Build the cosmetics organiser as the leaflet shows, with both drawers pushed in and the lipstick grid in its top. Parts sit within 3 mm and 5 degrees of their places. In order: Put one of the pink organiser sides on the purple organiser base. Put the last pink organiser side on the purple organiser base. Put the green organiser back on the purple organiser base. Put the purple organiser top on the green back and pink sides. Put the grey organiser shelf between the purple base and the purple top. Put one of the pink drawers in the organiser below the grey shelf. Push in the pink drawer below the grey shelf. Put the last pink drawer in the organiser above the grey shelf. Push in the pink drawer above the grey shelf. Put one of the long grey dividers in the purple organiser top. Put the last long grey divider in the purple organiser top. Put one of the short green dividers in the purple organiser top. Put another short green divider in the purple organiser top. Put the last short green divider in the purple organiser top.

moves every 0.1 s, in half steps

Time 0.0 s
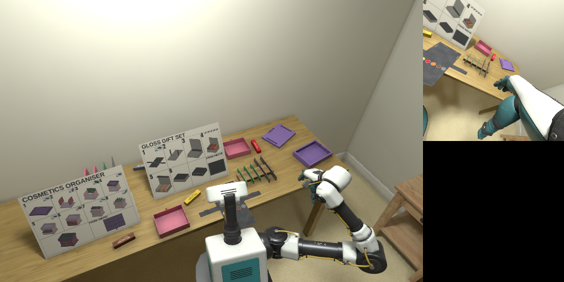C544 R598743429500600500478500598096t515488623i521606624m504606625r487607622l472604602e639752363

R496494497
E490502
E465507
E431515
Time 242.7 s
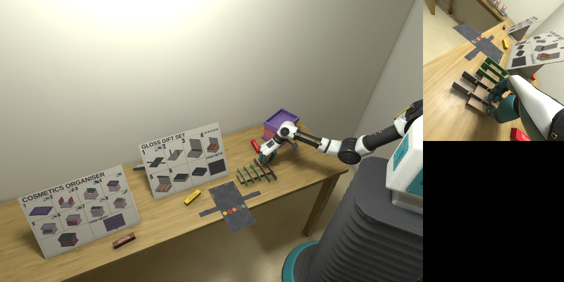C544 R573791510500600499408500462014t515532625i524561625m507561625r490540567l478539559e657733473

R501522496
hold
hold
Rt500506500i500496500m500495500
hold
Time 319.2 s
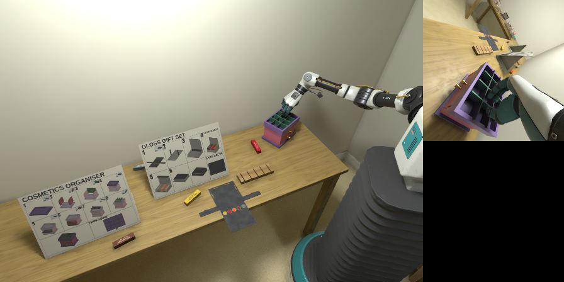C544 R610761581480597514429496430017t514531624i524563626m506562625r490541559l478540554e691705537

R501424498r500499505l501499504
R499430497l501499504
R499442497r500501503
R502460497r500500502
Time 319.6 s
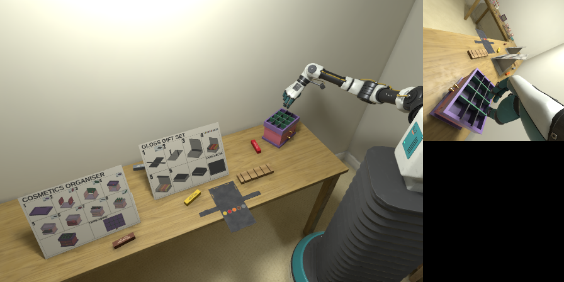C544 R610746581480597515429496430016t515531624i523562625m506562625r490540565l479539559e695700541

R502478497r500500501l500500501
hold
hold
R501496498
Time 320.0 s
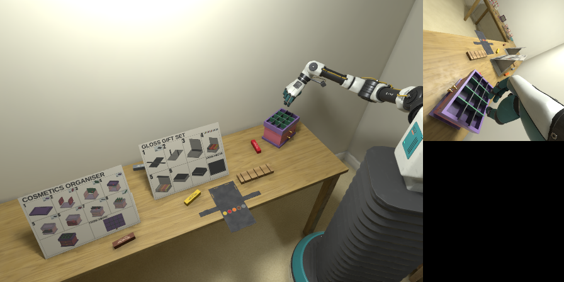C544 R610743581480597514429496430016t515531624i523562625m506562625r490540566l479539560e695699541

hold
hold
hold
hold
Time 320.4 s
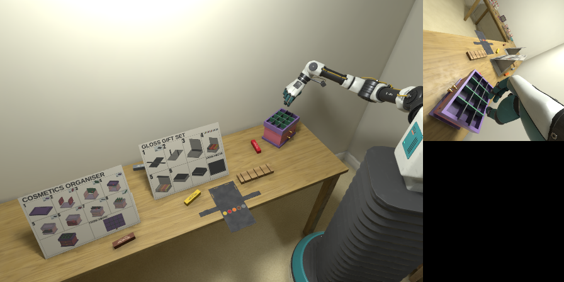C544 R610743581480597514429495429016t515531624i523562625m506562625r490540566l479539560e695698541

hold
hold
hold
hold
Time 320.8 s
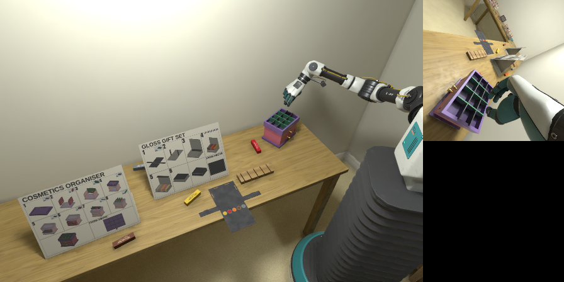C544 R610743581480597514429495429016t515531624i523562625m506562625r490540566l479539560e695698541

done
